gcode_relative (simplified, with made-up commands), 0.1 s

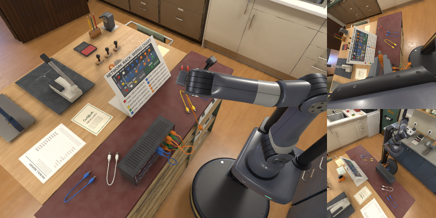R 147 -403 1373, -56 -38 -74, -33 92 -22, 13. Base. Camera 673 -162 2005, -48 -33 -82, -57 82 0

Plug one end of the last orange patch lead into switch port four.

G91 G1 X14.1 Y6.1 Z-0.1 A1.0 B1.4 C3.1 S0.3
